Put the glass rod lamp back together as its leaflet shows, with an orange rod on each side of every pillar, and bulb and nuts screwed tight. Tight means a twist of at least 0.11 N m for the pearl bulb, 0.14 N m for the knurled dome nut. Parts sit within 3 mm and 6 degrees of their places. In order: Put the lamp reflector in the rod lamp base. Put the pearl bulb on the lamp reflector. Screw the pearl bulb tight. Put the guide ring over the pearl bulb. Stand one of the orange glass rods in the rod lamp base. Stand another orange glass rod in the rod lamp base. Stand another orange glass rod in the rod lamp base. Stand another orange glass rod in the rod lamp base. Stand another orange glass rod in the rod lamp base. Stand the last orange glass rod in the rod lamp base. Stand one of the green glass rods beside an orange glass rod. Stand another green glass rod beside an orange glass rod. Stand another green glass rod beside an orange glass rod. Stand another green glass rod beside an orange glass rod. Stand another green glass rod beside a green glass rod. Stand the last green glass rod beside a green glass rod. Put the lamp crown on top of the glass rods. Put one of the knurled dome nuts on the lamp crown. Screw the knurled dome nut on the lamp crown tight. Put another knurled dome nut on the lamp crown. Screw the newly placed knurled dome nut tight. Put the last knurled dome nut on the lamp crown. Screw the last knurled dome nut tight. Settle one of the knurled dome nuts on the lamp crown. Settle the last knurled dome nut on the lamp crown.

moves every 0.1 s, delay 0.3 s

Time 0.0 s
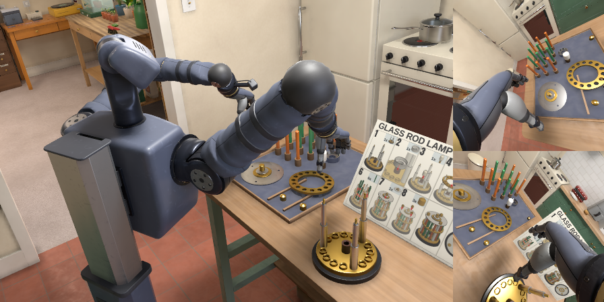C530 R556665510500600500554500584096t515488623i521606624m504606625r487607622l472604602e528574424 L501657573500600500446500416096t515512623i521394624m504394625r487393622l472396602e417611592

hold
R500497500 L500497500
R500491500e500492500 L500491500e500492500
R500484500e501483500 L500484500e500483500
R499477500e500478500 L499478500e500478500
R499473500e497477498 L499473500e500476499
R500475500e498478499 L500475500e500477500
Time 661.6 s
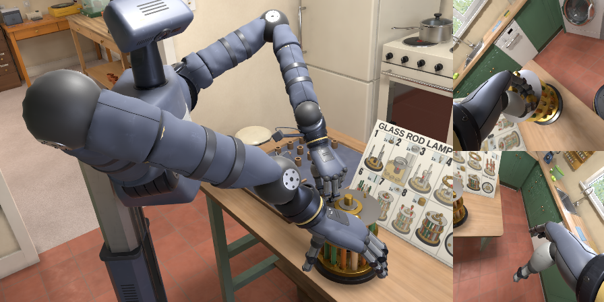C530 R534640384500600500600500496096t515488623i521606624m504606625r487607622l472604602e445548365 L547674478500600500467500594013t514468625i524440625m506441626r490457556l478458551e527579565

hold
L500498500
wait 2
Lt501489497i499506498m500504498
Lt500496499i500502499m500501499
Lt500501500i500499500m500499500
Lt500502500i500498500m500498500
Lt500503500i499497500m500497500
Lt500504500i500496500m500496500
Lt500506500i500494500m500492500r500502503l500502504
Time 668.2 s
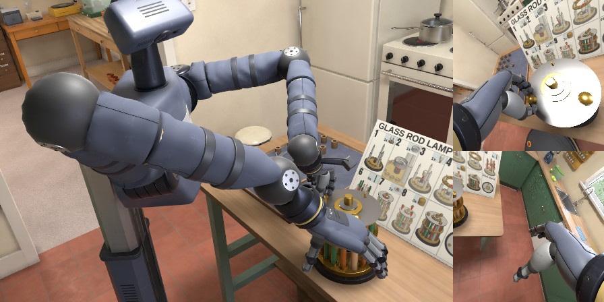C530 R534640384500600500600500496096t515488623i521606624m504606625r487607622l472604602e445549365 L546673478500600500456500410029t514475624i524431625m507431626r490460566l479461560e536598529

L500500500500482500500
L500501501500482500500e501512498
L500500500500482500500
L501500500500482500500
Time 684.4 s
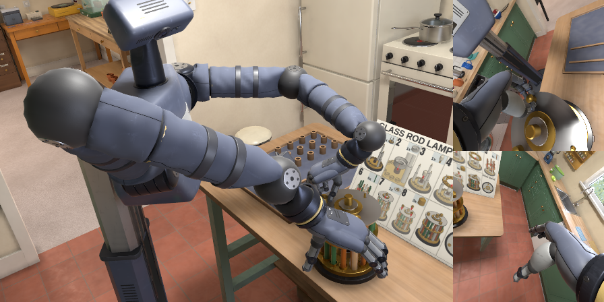C530 R534640384500600500600500496096t515488623i521606624m504606625r487607622l472604602e446548364 L547674478500600500595500468012t515468624i524441625m505441625r490457556l478458551e536614536

L499499501500519500500
L499499501500519500500e499486490
L500499501500519499500
L500499501500519499500e499488492
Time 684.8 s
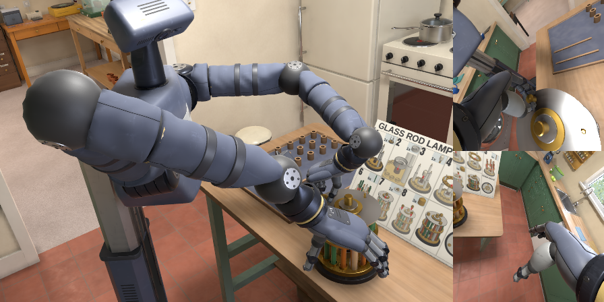C530 R534640384500600500600500496096t515488623i521606624m504606625r487607622l472604602e445549365 L547674478500600500579500439012t515468624i524441625m505441625r490457556l478458551e536608529

Re498502501 L500499501500519500500e499496496
L500499501500519500500e500502498
L500498501500519500500e500505500
L500499501500519500500e500505501
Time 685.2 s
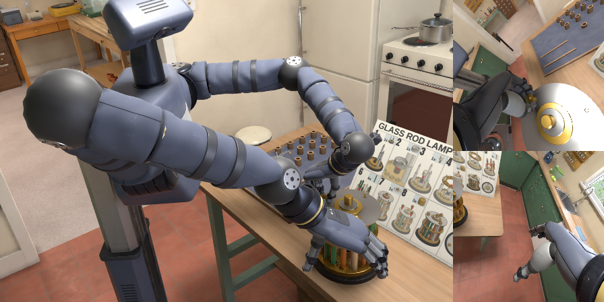C530 R534640384500600500600500496096t515488623i521606624m504606625r487607622l472604602e446548364 L547674478500600500561500421012t514468624i524441625m505441625r490457556l478458551e536604526

L500499501500519500500
L500499501500519499500
L500499501500519499500
L500499501500519500500
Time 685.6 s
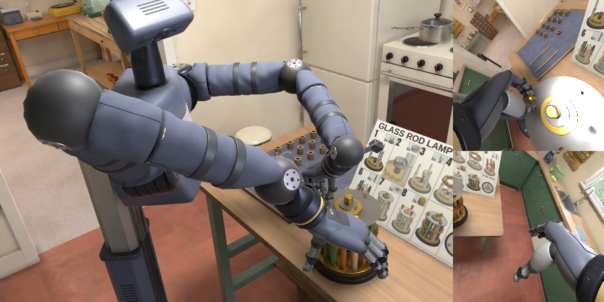C530 R534641384500600500600500496096t515488623i521606624m504606625r487607622l472604602e446548365 L547674478499600500536500407012t514468624i524441625m505441625r490457556l478458551e536606526

L500498501500519500500
L500498501500519500500
L500499501500519500500e499487501
L500499501500518500500
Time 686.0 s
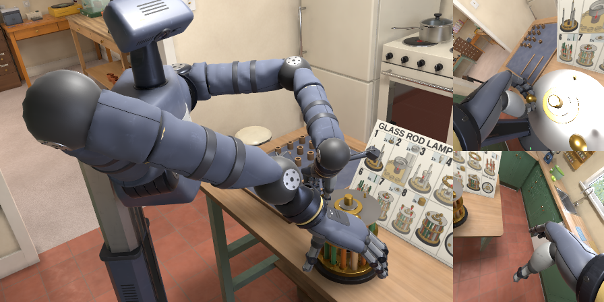C530 R534640384500600500600500496096t515488623i521606624m504606625r487607622l472604602e445549365 L547674478500600500504500400012t514468624i524441625m505441625r490457556l478458551e536603526

L500499501500518500500
L500499501499519500500
L500498501499519500500
L500498501500519500500
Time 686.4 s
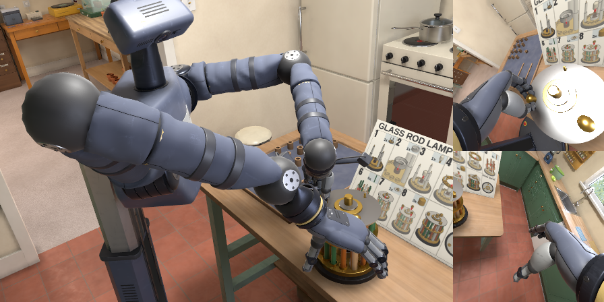C530 R534640384500600500600500496096t515488623i521606624m504606625r487607622l472604602e445549365 L547674478500600501476501403012t514468624i524441625m505441625r490457556l478458551e536599526

L500498501500519500500
L500498501500519500500
L500499501500519500500
L500499501500519500500
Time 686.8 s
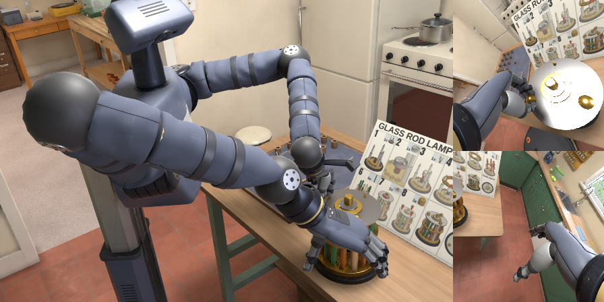C530 R534640384500600500600500496096t515488623i521606624m504606625r487607622l472604602e445549365 L547674478500600500452500412012t514468624i524441625m505441625r490457556l478458551e536596528

L500499501500519500500t502482494e501497512
L500499501499519500500
L500498501499518500500
L500498501500519500500
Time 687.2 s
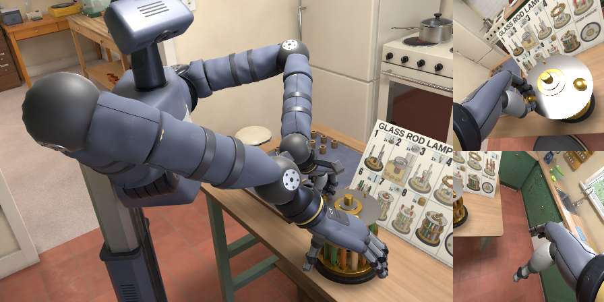C530 R534640384500600500600500496096t515488623i521606624m504606625r487607622l472604602e445549365 L546674478500600501426500432012t515468624i524441625m505441625r490457556l478458551e536593533

L501499501500519500500
L501498501500518500500
L501498501500517500500
L501498501499515500500
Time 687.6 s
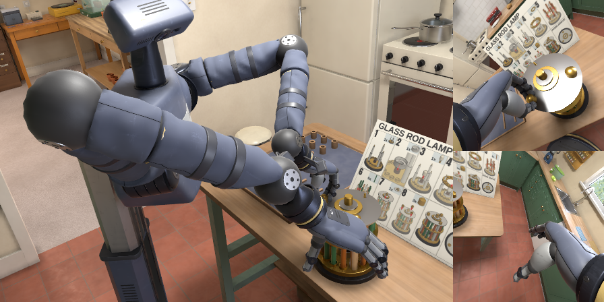C530 R534641384500600500600500496096t515488623i521606624m504606625r487607622l472604602e445549365 L546674478500600500412500453012t515468624i524441625m505441625r490457556l478458551e535592537

L501498501499512500500i497507498m501505498
L501498500500509500500
L501498500500506500500
L501499500499503500500
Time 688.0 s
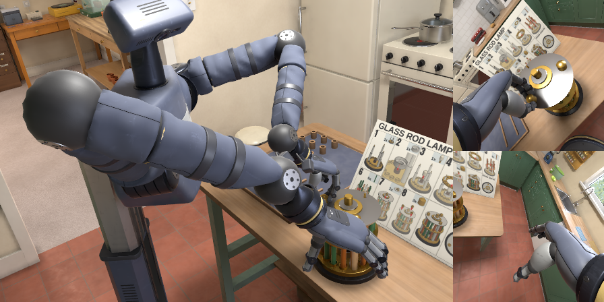C530 R534640384500600500600500496096t515488623i521606624m504606625r487607622l472604602e445549365 L547674478500600500403500478012t515468624i524441625m506441625r490457556l478458551e535589543

hold
L501499500500500500500
hold
Lt500486496i499507498m500504498
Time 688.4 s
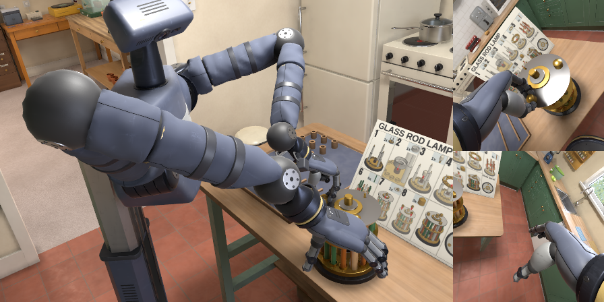C530 R534640384500600500600500496096t515488623i521606624m504606625r487607622l472604602e445549365 L546674478500600500401500484013t516468624i523440625m506441625r490457556l478458551e534589545

Lt500494498i500502499m500502499
Lt500501500i500499500m500499500
Lt500502500i500498500m500498500
Lt500503500i499496500m500496500
Lt500503500i500495500m500495500
Lt500505500i500493500m500492500r500501504l500501503
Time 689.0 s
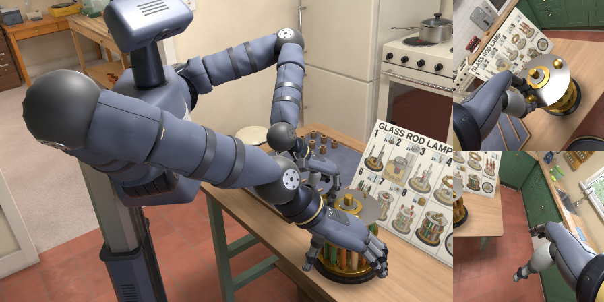C530 R534640384500600500600500496096t515488623i521606624m504606625r487607622l472604602e445549365 L547674478500600500401500484015t516470624i524440625m506440625r490457556l478458551e534589544

hold
Lt500502500r500502507l501502506
L499500501
Lt500499500r500501504l500500503
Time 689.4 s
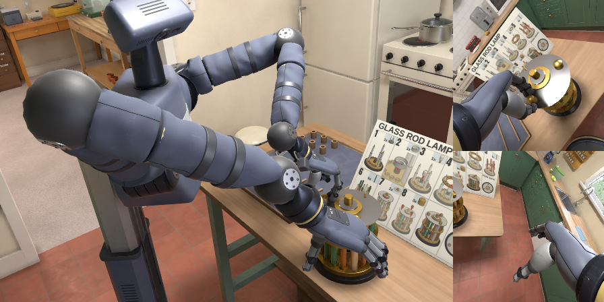C530 R534640384500600500600500496096t515488623i521606624m504606625r487607622l472604602e445549365 L547674478500600500401500484026t515475624i524433625m506434625r490458558l478459553e534589544

Lr500500502l500500502
Lr500500502l500500502
hold
hold
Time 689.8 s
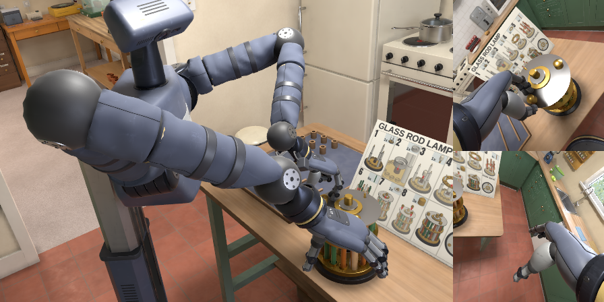C530 R534640384500600500600500496096t515488623i521606624m504606625r487607622l472604602e445549365 L547674478500600500401500484029t516475625i524432625m506431625r490459565l478461558e534589545

L500500500500498500500
L500500500500495500500
L500499500500491500500
L500499500500488500500
L500500500500486500500
L500501500500484500500
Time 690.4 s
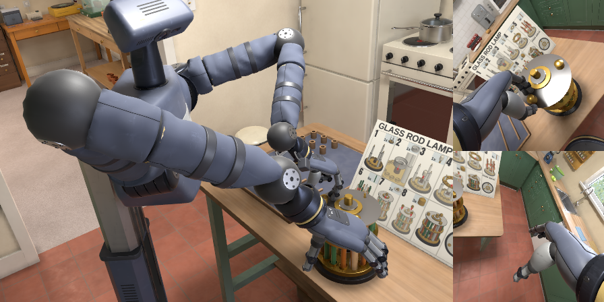C530 R534640384500600500600500496096t515488623i521606624m504606625r487607622l472604602e445549365 L547674478500600500402500480029t516475625i524432625m506431625r490459566l479461559e534589544

L500501500500482500500
L500500500500481500500
L500500500500481500500
L499500500500482500500
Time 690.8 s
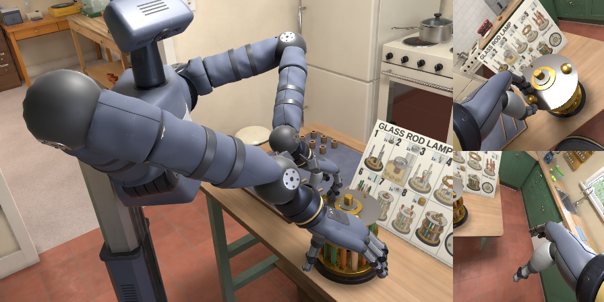C530 R534640384500600500600500496096t515488623i521606624m504606625r487607622l472604602e445549365 L547674478500600500410500457029t516475625i524432625m506431625r490459566l479461559e535592538

L499500500500482500500
L500499500500482500500
L500500500500481500500
L500500500500481500500
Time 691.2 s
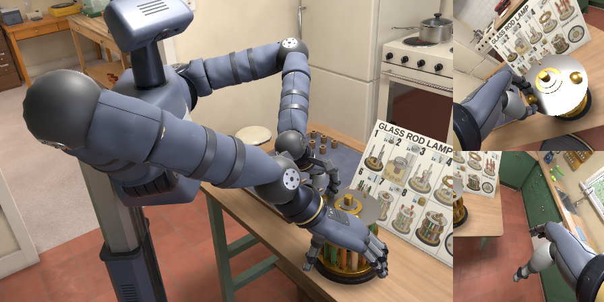C530 R534640384500600500600500496096t515488623i521606624m504606625r487607622l472604602e445549365 L547674478500600500423500436029t516475625i524432625m506431625r490459566l479461559e536594535

L500500500500482500500
L500500500500482500500
L500500500500481500500e498497489
L500500500500481500500
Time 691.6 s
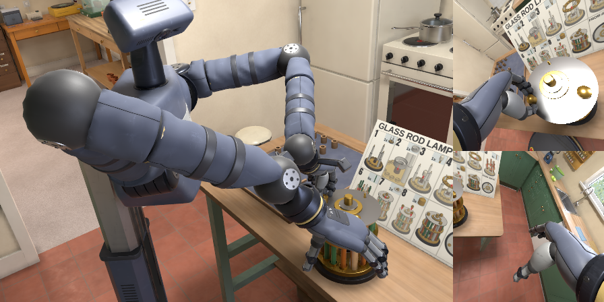C530 R534640384500600500600500496096t515488623i521606624m504606625r487607622l472604602e445549365 L547674478500600500447500415029t516475625i524432625m506431625r490459566l479461559e536597530

L500499500500482500500
L500499501500482500500
L500500501500482500500
L499500501500481500500
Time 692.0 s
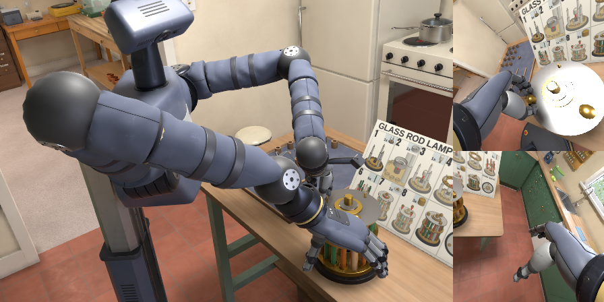C530 R534640384500600500600500496096t515488623i521606624m504606625r487607622l472604602e445549365 L547674478500600500473500404029t516475625i524432625m506431625r490459566l479461559e536598527

L499500500500481500500
L500500500500482501500e501511500
L500500500500482501500e501515502
L501500500500481500500
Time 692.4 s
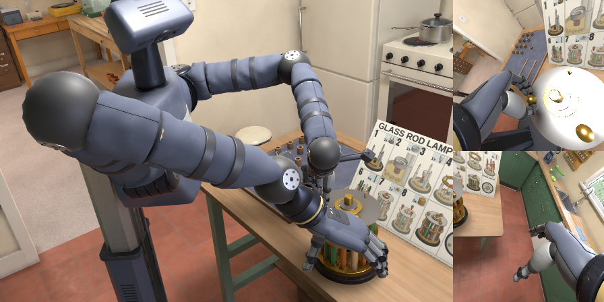C530 R534640384500600500600500496096t515488623i521606624m504606625r487607622l472604602e445549365 L546674478501600500502500400029t516475625i524432625m506431625r490459566l479461559e536601525

L501500501500481500500
L500500501500482500500e500501501
Re502497499 L499501501500482500500e500497500
L500500500500482500500e500495500
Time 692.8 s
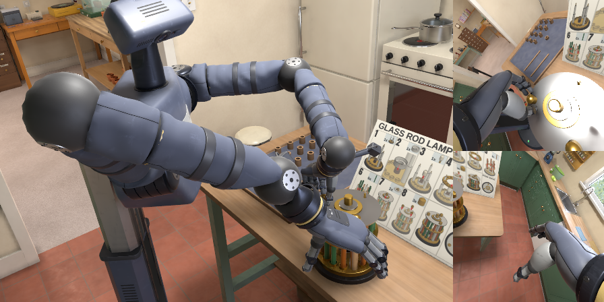C530 R534641384500600500600500496096t515488623i521606624m504606625r487607622l472604602e445549365 L547674478500600500526500403029t516475625i524432625m506431625r490459566l479461559e536605526

L500500500500481500500e500494501
L500500500500481500500e500494501
Re498503501 L501499500500482500500
L500500500499482500500e501501506
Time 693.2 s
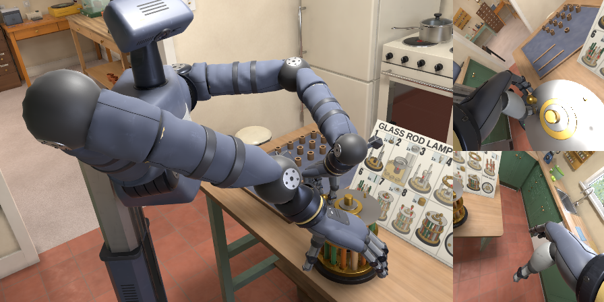C530 R534640384500600500600500496096t515488623i521606624m504606625r487607622l472604602e446548365 L547674478500600500552500414029t516475625i524432625m506431625r490459566l479461559e536604526

L499500500500481500500
L500499500500481500500
L499500500500482500500
L500500500500482500500
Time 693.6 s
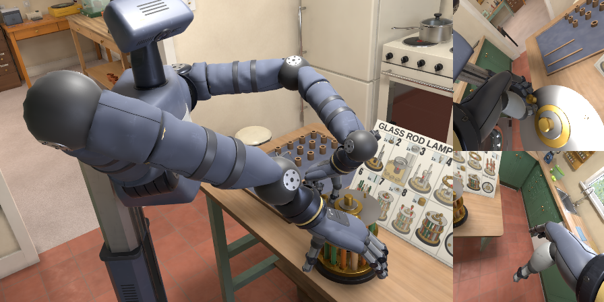C530 R534640384500600500600500496096t515488623i521606624m504606625r487607622l472604602e446548365 L547674478500600500576500435029t516475625i524432625m506431625r490459566l479461559e536603528

L500500501499481500500
L499500501499481500500
L499500501500482500500
L500500500500482500500
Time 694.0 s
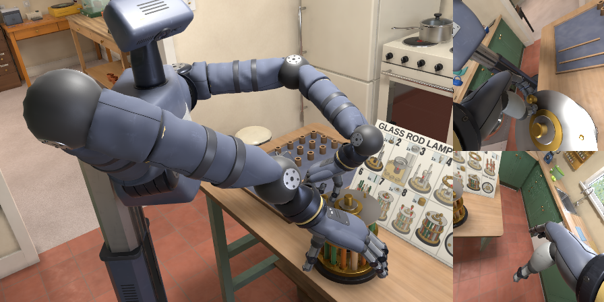C530 R534640384500600500600500496096t515488623i521606624m504606625r487607622l472604602e446548365 L547674478500600501591500459029t516475625i524432625m506431625r490459566l479461559e537605532

L500500500500481500500
L500500500500481500500
L500500500499482500500
L499500500499482500500
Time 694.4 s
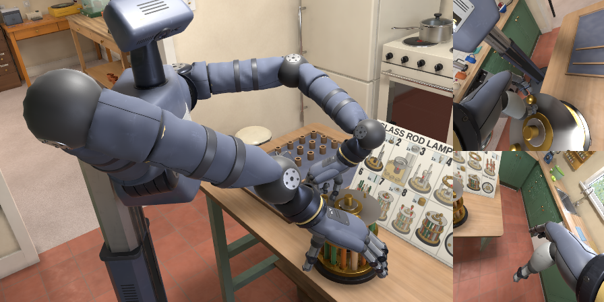C530 R534640384500600500600500496096t515488623i521606624m504606625r487607622l472604602e446548365 L546674478500600500598500483029t516475625i524432625m506431625r490459566l479461559e537605537

L499500501500481500500
L500499501500481500500
L501499500500482500500
L500499500499482500500
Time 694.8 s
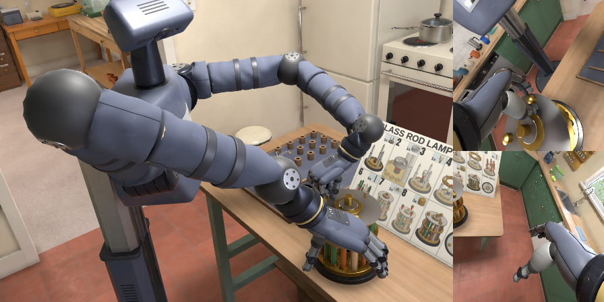C530 R534640384500600500600500496096t515488623i521606624m504606625r487607622l472604602e446548365 L546674478500600500599500511029t516475625i524432625m506431625r490459566l479461559e536606543

L500499500499481500500
L500499500500481500500
L500500500500482500500
L500500500500482500500
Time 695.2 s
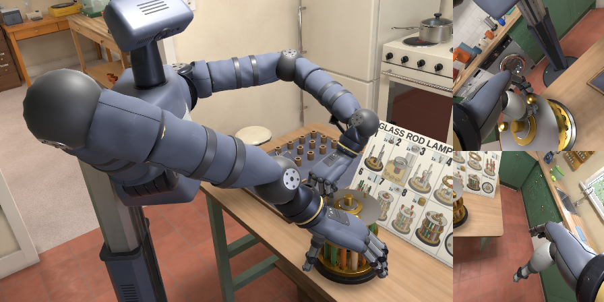C530 R534640384500600500600500496096t515488623i521606624m504606625r487607622l472604602e446548365 L546674478500600500591500542029t516475625i524432625m506431625r490459566l479461559e535605553

L500500500500482500500
L500500500499481500500
L500500500499481500500
L500500500500482500500
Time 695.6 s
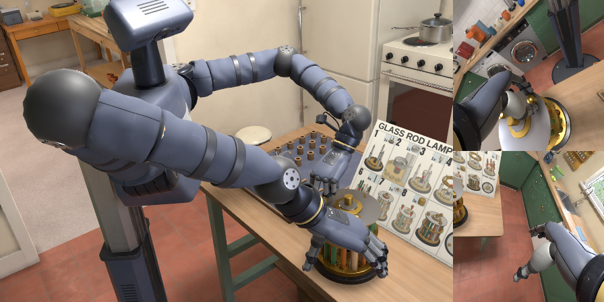C530 R534640384500600500600500496096t515488623i521606624m504606625r487607622l472604602e446548365 L547674478500600501576500565029t516475625i524432625m506431625r490459566l479461559e533604559

L500500500500482500500
L500501500500481500500
L500500500500481500500
L500500500499482500500
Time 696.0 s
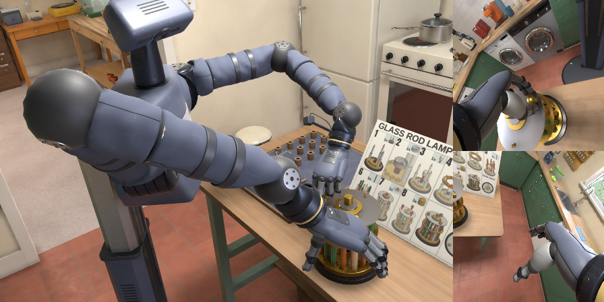C530 R534640384500600500600500496096t515488623i521606624m504606625r487607622l472604602e446548365 L547674478500600500554500584029t516475625i524432625m506431625r490459566l479461559e531602565

L500500500499483500500
L500499501500483500500
L500500501500486500500
L499500500500489500500
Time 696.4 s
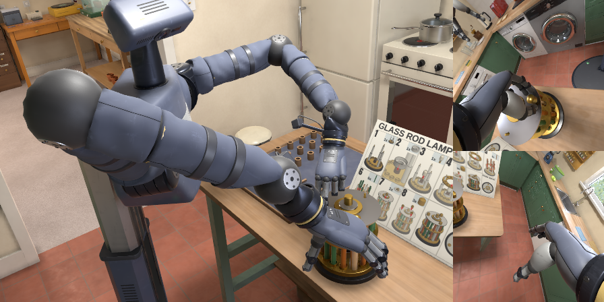C530 R534640384500600500600500496096t515488623i521606624m504606625r487607622l472604602e446548365 L547674478500600500529500596029t516475625i524432625m506431625r490459566l479461559e529597569

L499500500500492500500
L500499500500494499500
L500499500500496499500
hold
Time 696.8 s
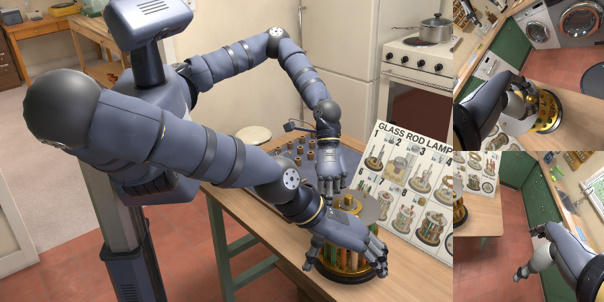C530 R534640384500600500600500496096t515488623i521606624m504606625r487607622l472604602e446548365 L547674478500600500509500600029t516475625i524432625m506431625r490459566l479461559e528592570

hold
hold
Lt499495500i500505500m500504500
hold
